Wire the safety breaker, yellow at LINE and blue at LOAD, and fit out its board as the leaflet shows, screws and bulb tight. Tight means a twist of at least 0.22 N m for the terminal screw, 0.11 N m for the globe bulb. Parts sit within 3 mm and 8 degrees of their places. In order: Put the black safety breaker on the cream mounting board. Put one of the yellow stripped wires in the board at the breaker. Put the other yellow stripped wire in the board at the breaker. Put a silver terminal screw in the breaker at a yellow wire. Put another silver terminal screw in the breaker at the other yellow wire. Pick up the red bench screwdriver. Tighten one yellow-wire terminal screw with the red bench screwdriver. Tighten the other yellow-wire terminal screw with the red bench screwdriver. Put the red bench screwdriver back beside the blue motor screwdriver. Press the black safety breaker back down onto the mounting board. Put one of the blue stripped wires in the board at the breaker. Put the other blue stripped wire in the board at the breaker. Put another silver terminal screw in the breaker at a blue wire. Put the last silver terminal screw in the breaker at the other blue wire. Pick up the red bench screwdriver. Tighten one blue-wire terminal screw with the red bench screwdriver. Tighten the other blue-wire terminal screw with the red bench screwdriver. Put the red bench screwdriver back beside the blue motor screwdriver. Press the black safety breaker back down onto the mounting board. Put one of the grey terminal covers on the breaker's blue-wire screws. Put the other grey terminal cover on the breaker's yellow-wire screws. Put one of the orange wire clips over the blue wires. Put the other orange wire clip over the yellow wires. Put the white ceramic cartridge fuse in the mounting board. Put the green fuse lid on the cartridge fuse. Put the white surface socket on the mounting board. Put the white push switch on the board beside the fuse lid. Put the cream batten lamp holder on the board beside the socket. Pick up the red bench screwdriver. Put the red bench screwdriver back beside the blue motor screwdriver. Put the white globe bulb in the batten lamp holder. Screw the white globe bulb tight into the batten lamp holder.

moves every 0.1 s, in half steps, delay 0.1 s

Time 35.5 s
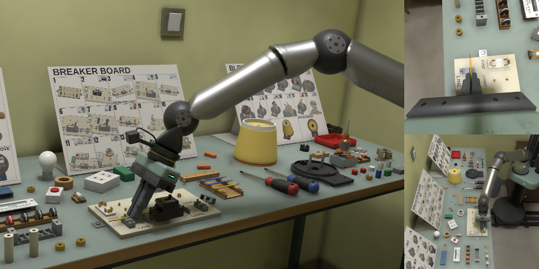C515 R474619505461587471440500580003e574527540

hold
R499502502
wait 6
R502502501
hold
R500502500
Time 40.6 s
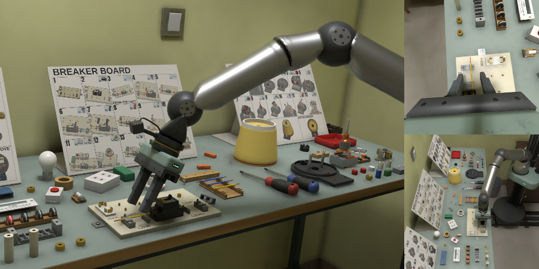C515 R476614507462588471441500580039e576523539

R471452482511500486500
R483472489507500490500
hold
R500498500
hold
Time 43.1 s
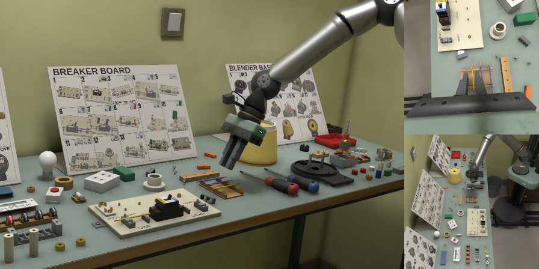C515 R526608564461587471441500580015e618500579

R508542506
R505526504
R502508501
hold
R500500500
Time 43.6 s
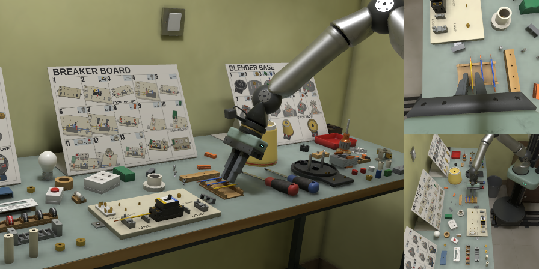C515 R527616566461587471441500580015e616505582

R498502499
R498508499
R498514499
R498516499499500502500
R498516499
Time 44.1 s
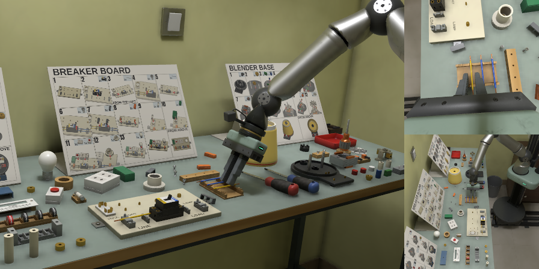C515 R527618565461587471441500580015e615506582

R500510500
hold
hold
hold
R502500501500500500485
hold
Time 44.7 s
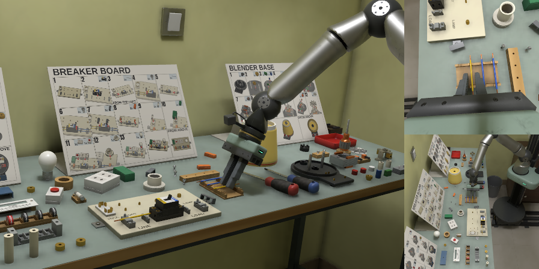C515 R527620565460587471441500580015e615507583

hold
hold
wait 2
R500486500
R498470499
R490458490
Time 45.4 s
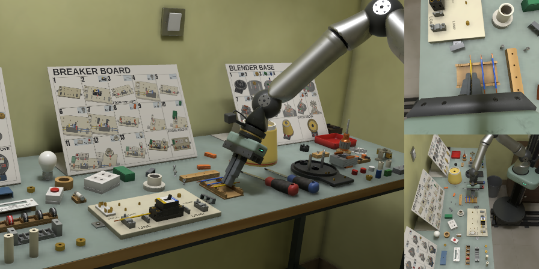C515 R527618565460587471441500580003e615507583

R479452481
R475448476
R475450473
R462470458
R451492439
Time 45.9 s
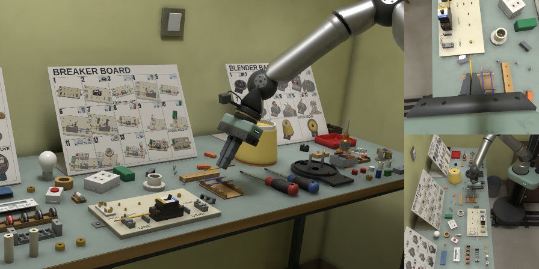C515 R521605559460587471441500580003e616500577

R448500433
R454500432
R452498431
R450500431
R448500430
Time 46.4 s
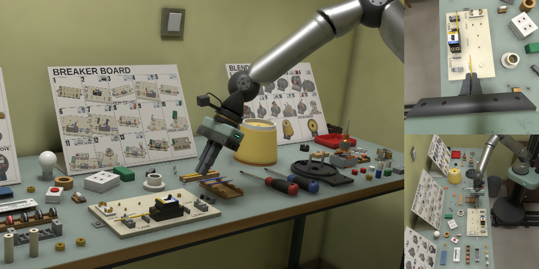C515 R507605541460587470440500580003e604501566

R447500431
R448500433
R450502431
R448500433
R447498431
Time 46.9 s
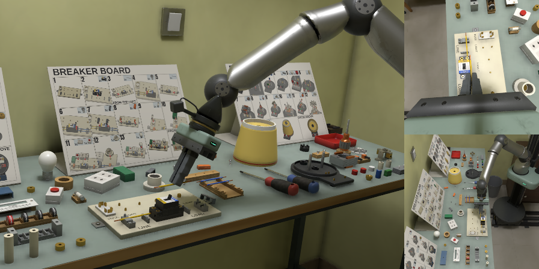C515 R493605521460587470440500580003e591505553

R446504436
R446510439
R448512443
R453514446
R471522465
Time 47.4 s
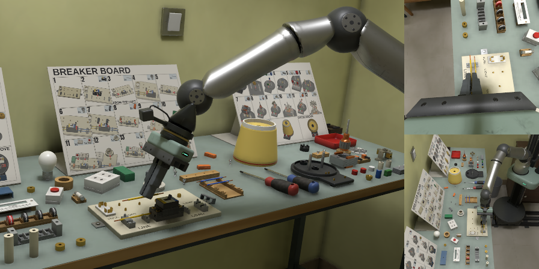C515 R478607504461587470440500580003e580515540

R491532488
R500534500500500500500
R502534501
R500520500
hold
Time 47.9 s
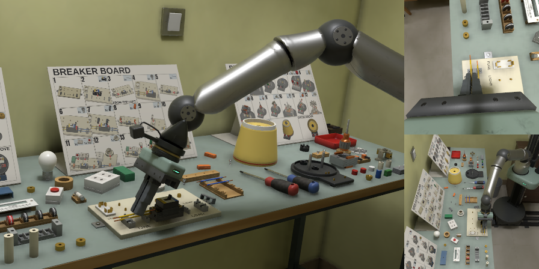C515 R476615501461587471440500580003e576522536

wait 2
R502502501
R500506500
R500508500
R500510500
R500506500
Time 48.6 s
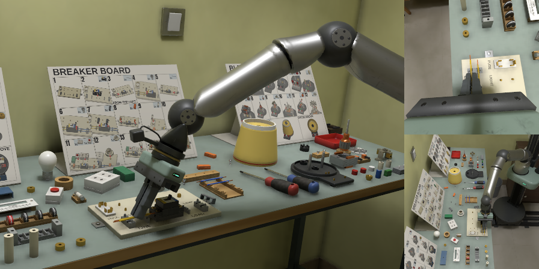C515 R476617501461587471440500580003e575523536

R500506500
R500504500
R500502500
R500502500
R500504500
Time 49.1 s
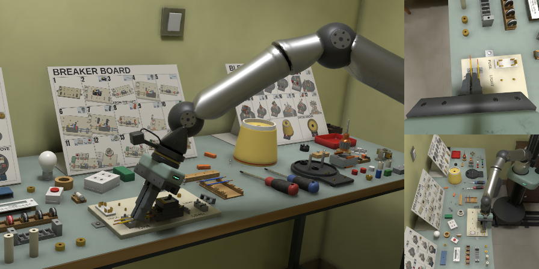C515 R476618501461587471440500580003e575523536

hold
R500502500
R500502500
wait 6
R502502501
hold
R500502503
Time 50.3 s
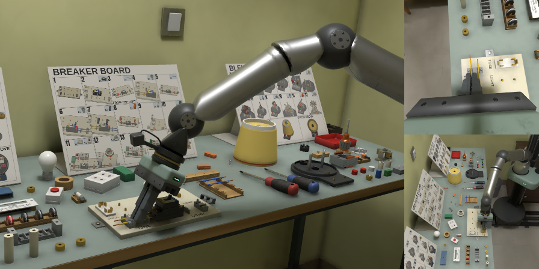C515 R476619501460587471440500580003e575524536

R500502503
hold
R503502502
hold
hold
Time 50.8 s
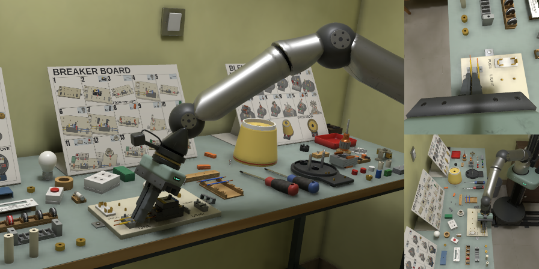C515 R477619502460587470440500580003e575523537

R502502501
hold
R503504502
R503504502
R505504504
R505504504
R500500500500500500500
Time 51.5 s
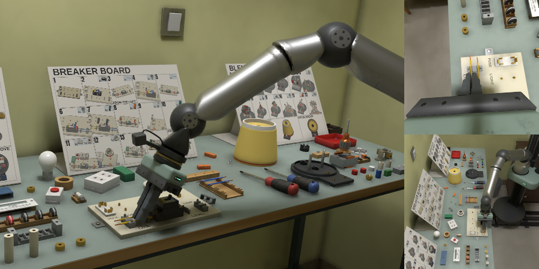C515 R477619502460587470440500580003e575523537

R498502499
hold
hold
hold
hold
hold
R500502500501500498500
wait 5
R502502501
R503502502
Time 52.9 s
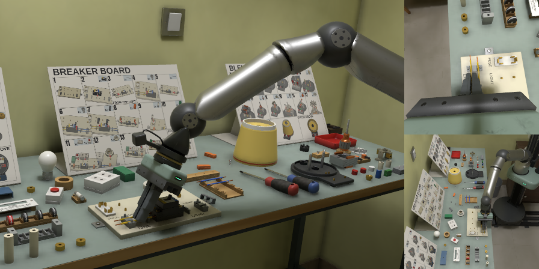C515 R477619502460587471440500580003e575523537

hold
R502500504
R502500504
R503500502
R503500502
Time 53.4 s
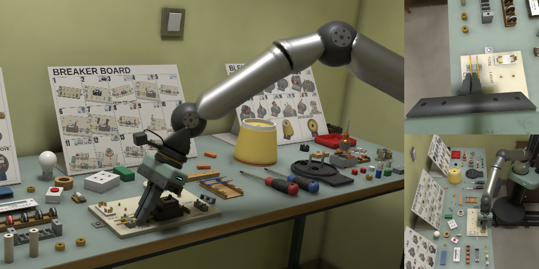C515 R478619503461587471440500580003e576522537

hold
R502500501
R502500501
hold
R502502501
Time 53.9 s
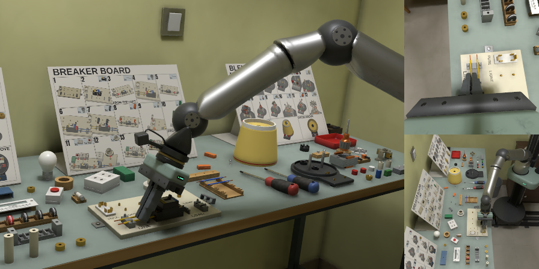C515 R478619503461587471440500580003e576522538

R503502502
hold
R503500502
hold
R505500504
hold
R500500500500500500500
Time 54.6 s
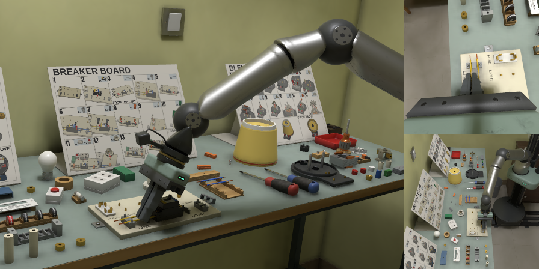C515 R479619503460587471440500580003e576521538

hold
hold
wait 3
R500500500501500498515
R500500500501500498507
R500500500500500500500
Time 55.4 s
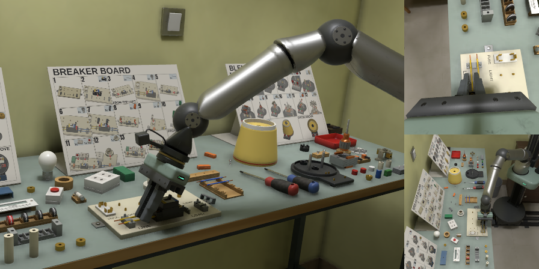C515 R479619503461587471440500580017e576522538

hold
hold
hold
hold
hold
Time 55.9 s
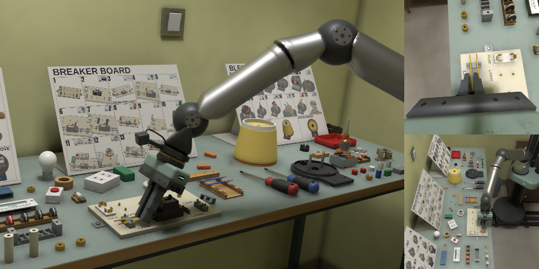C515 R479619503461587471440500580009e576522538

R500498500
R498490499
R497480498
R497476498
R499470502501500498508
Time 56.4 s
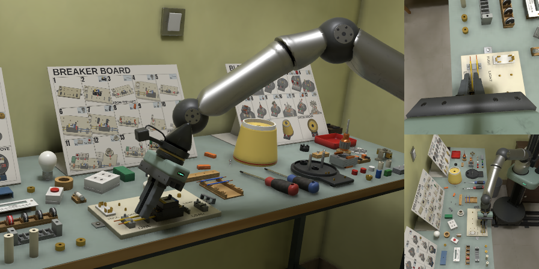C515 R478616503461587471440500580009e577521538

R501446508507500490500
R502430514512500484500
R501452508509500489500
hold
hold
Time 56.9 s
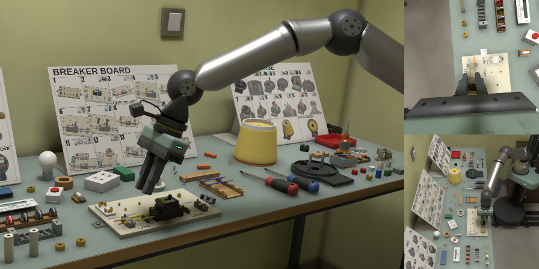C515 R478604505468592476440500580017e578516534

hold
R506498535504500495500
R512496570505500491500
R511494584506500489500
R509496580507500490500
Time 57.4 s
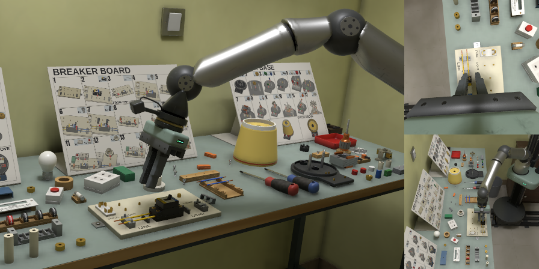C515 R480603515472593478440500580017e579516537

R509498583507502490500
R513498585507500490500
R511496581507500490500
R511496581507500490500
R514502587507500490500
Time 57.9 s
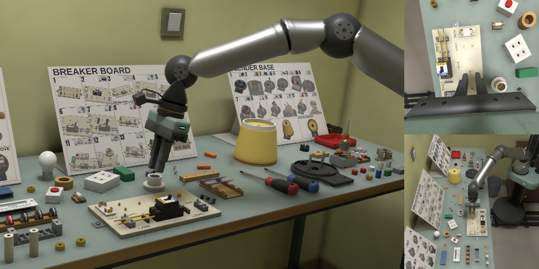C515 R483602537480597485441500581017e579518544

R517510589507500490500
R519514590509500489500
R519514590509500489500
R518514592509500489500
R516512593509500489500
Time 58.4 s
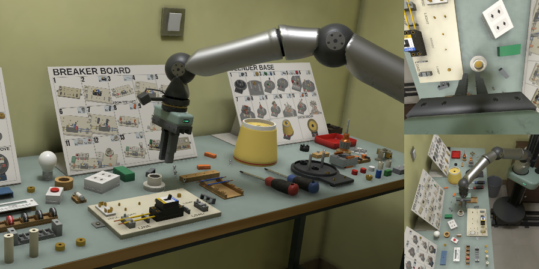C515 R487605562490599492441500580017e579524551

R516514593509500489500
R519516590507500490500
R515526562
R508538532501500498500
R502542517
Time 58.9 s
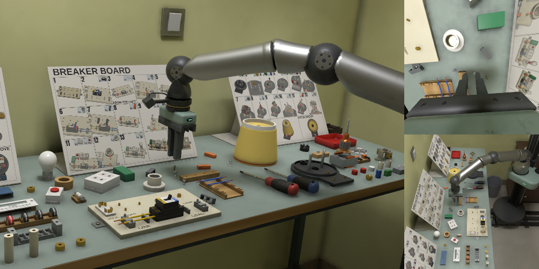C515 R492610584497600497441501580017e577536557

R500540513
R501524508
hold
hold
hold
R500506500
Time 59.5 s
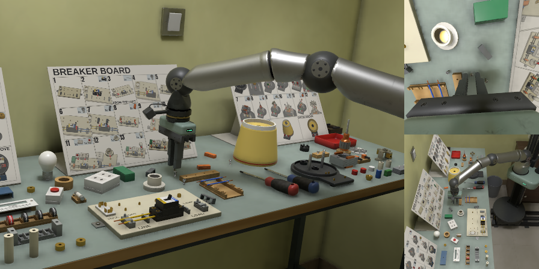C515 R492617586498600498441500580017e576541559

R501514498
R501518498
R500516500
R502514501
R502512501
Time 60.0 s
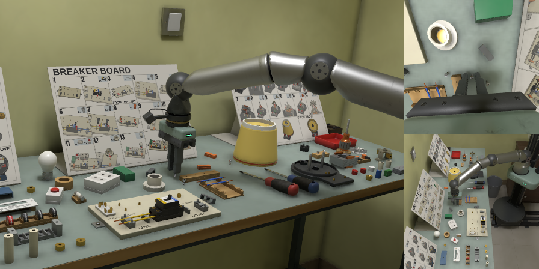C515 R492621586498600498441500580017e576542559

R500508500
hold
hold
hold
R499498502
hold
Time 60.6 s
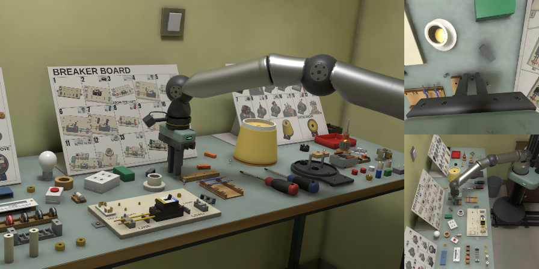C515 R492622586498600498441500580017e576543559

R497500500
hold
hold
hold
hold
R500500500500500500497
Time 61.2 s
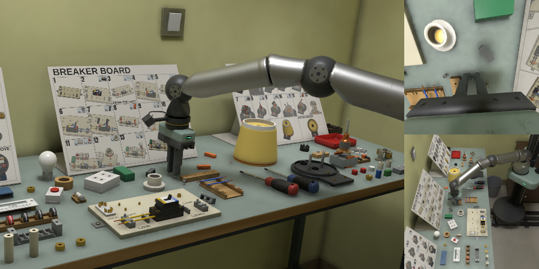C515 R492622586498600498440500580017e576544559

R500500500500500500496
R500500500500500500497
hold
R500500500500500500497
hold
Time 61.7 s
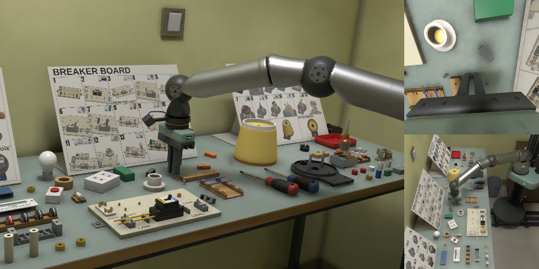C515 R492622586498600498440500580011e576544559

hold
hold
R501482498
R501462496
R498448483
R494446468
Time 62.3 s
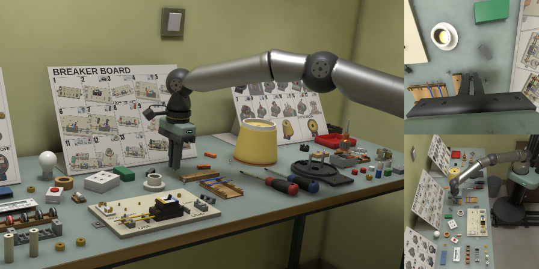C515 R492616585497600498441500580008e576541559

R492444461
R492450458
R491466440
R491480417
R491490410
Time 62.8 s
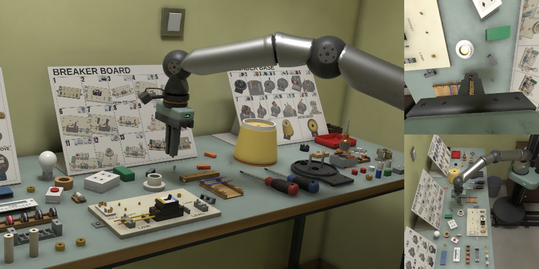C515 R490605574497600498441500580008e577532553

R488492410
R488494410
R490498409
R491496410e494492465
R493496411
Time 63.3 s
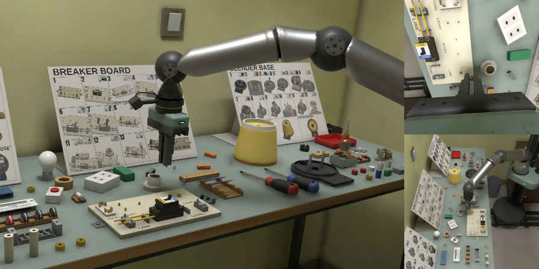C515 R487603549497600498441500580008e575526541

R491496410
R488494407
R487494409
R490498411
R503514414
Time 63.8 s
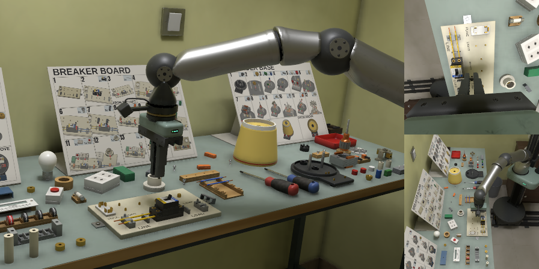C515 R484601524498600498440500580008e573526529

R514530423
R511534453
R504532485
R499532502
R499530502
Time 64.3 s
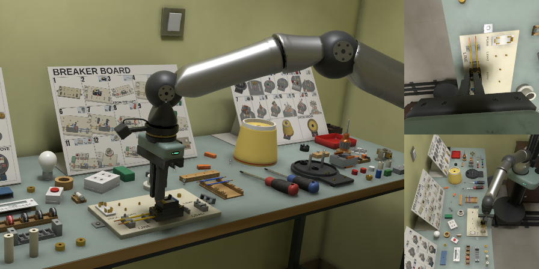C515 R486609508498600498441500580008e572527522

R499520502
hold
hold
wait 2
R501502498
hold
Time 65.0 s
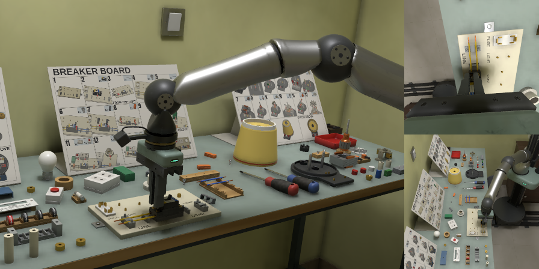C515 R485612508498600498441500580008e571529522

R500502500
R500502500
hold
R500502500
R500502500
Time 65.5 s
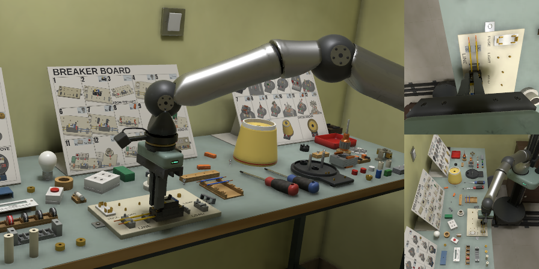C515 R486613508498600498441500580008e571529522

R500502500
R500502500
hold
R499502502
R499502502
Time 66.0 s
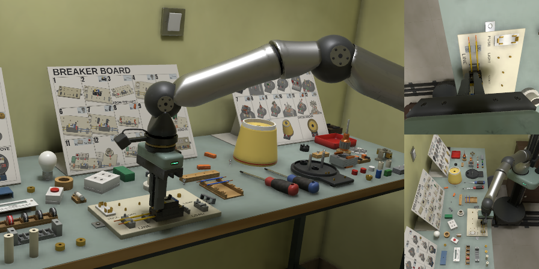C515 R486613508498600498440500580008e571529522

R500502500
R500502500
R500504500
hold
R500502500
R500504500
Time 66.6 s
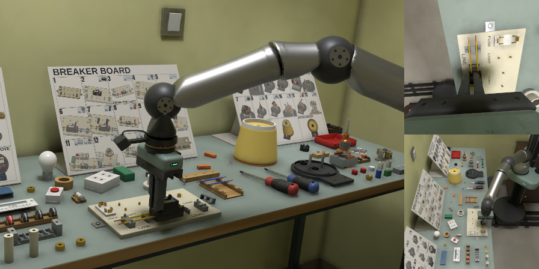C515 R485614508498600498440500580008e571530522

hold
R500502500
R500502500
hold
hold
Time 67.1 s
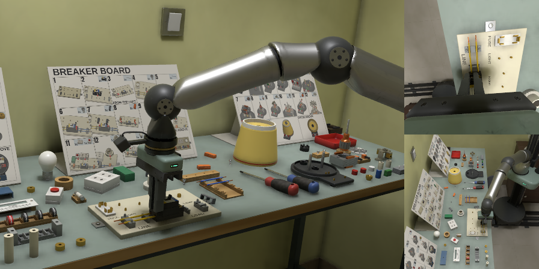C515 R485615508498600498440500580008e571530522

hold
hold
hold
R500502500
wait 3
R500502500
hold
hold
R500504500
hold
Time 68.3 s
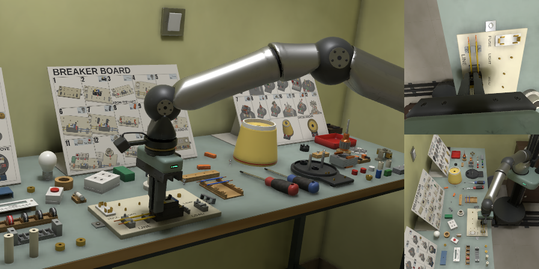C515 R485615508498600498441500580008e571530522

R500500500
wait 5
R500500500500500500505
hold
hold
hold
hold
R500494500
R500488500
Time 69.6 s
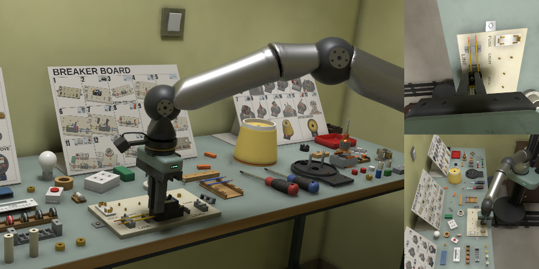C515 R485615508498600498440500580013e571530522

R498486499
R498486499
hold
hold
hold
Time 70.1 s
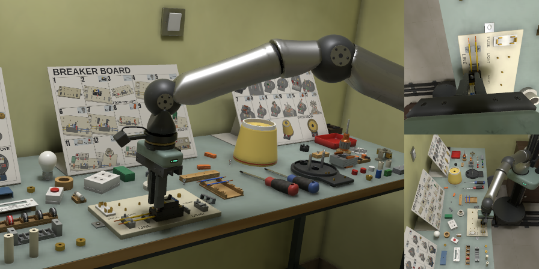C515 R485612508497600498440500580013e571529522

R492482494
R483464487499500502487
R468474483494500508500
R457492484488500516500
R451502485484500521500
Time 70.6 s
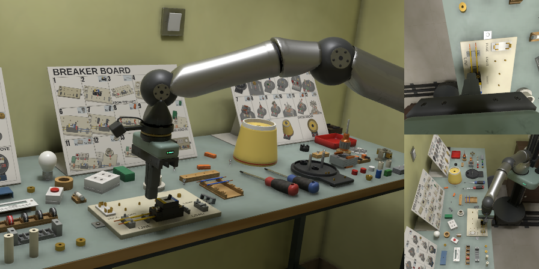C515 R483607506496600497440500580000e571531520

R451500485485500523500
R453500486486500522500
R454506485484500521500
R447530474483500522500
R444550467486500522500
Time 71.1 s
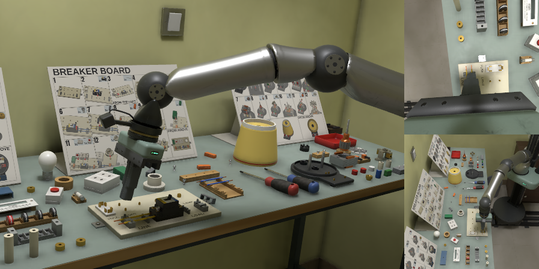C515 R468608501476595482440500580000e569535523

R464540475490500513500
hold
hold
R501502498
hold
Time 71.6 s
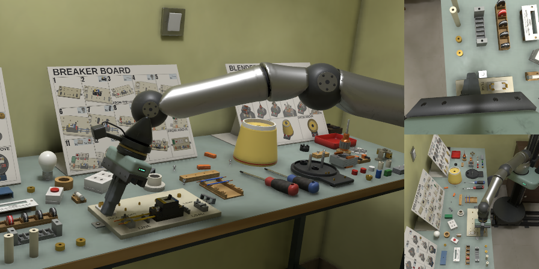C515 R461614497467591475440500580000e567544523

hold
R499506502
R499510502
R500514500
R500514500
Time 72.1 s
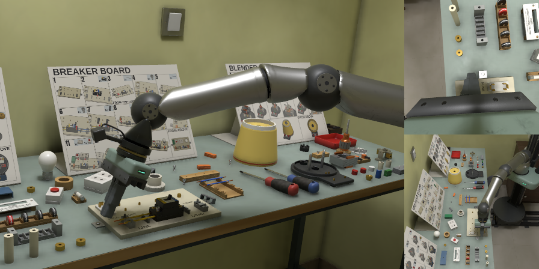C515 R461616497467591475440500580000e567545522

R500514500
R499512502
R499508502
hold
hold
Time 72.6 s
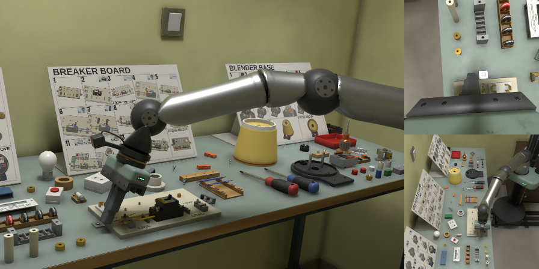C515 R461619497467591475440500580000e567547522

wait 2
R502500501
R503500502
hold
R502498501
R503498502
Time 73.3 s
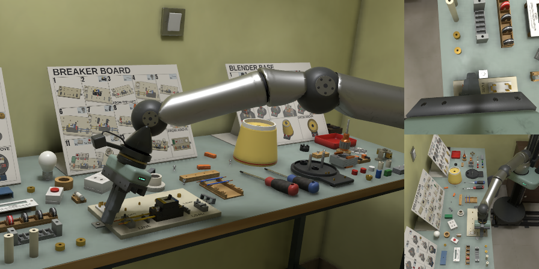C515 R461619498467591475440500580000e567546523

hold
R502502501
R503502500
hold
R500500503
